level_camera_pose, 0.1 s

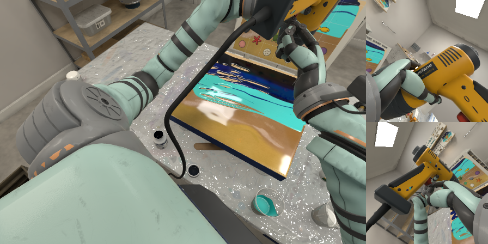R 134 179 275, -75 -15 64, 65 1 76, 0, tips 27 65 79, 24 92 102, 5 34 54. L 249 167 369, 51 -12 -85, -85 10 -52, 64, tips 10 -1 105, 16 -79 106, 2 -75 107. Base. Head 48 55. Camera 669, -4 84 54, 100 4 0
R533545319425485564565501576000t500500500i500500500m500500500 L562542342551488415415510448064t500500500i500500500m500500500 B500500500 E500500

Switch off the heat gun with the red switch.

R534544318t500501500i500499500 L562541342552488415415508447049t516465497i499516501m501519496
